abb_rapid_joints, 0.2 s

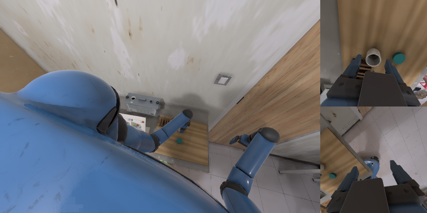R joints 4 20 92 0 -112 -4, 547 -251 216, 0 0 -100, 0 -100 0, 94. L joints -12 12 78 0 -90 -54, 501 129 77, 0 0 -100, -91 -42 0, 71. Torso joints 840. Base. Head 38 55. Camera 87 44 936, 45 35 -82, 62 -79 0
T_ROB_R: MoveAbsJ [4.3,20.1,91.5,0.0,-111.7,-4.3], vmax, fine, tool0;
T_ROB_R: g_MoveTo 94.0;
T_ROB_L: MoveAbsJ [-11.7,12.0,78.0,-0.2,-90.0,-53.7], vmax, fine, tool0;
T_ROB_L: g_MoveTo 70.8;
Set_torso [840.5];
Set_base [0.0,0.0,0.0];
Set_head [38.0,55.0];

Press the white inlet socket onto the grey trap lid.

T_ROB_L: MoveAbsJ [-11.7,12.3,75.5,-0.1,-87.9,-53.7], vmax, fine, tool0;
T_ROB_L: g_MoveTo 60.8;
